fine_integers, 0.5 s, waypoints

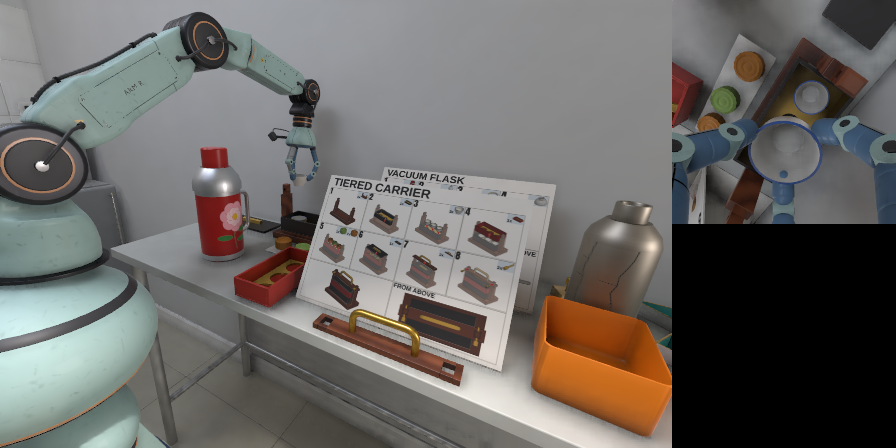R 567 -210 1069, -13 3 -99, 97 -20 -13, 46, tips 0 -31 146, 27 16 146, -27 15 146. Base. Camera -342 -585 1238, 91 25 -32, 27 -96 3
56691,-20971,106851,-23528,-19188,1283,4575,0,-3058,14612,2682,1608,14602,-2691,1493,14619,0,0,0

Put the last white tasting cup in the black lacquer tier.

57220,-26344,95244,-23957,-18753,1328,3089,0,-2363,14436,1634,1072,14224,-1656,918,14265,10,1,-1
